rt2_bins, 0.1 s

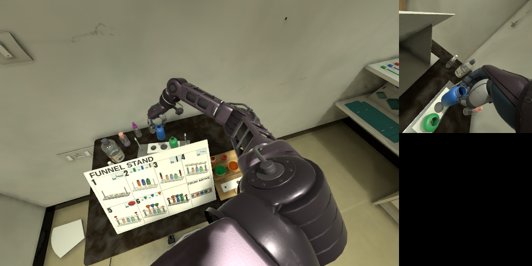R 551 -221 221, 1 4 -100, 51 86 4, 14, tips 13 26 105, 21 54 105, 5 50 105, -8 35 47, -18 35 43. Base. Head -42 52. Camera 107 -53 743, 45 -41 -79, -68 -74 0

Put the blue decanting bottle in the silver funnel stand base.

0 133 128 112 126 129 133 254 128 128 128 128 128 128 128 128 128 128 128 128 128 128 128 128 128 128 128 128
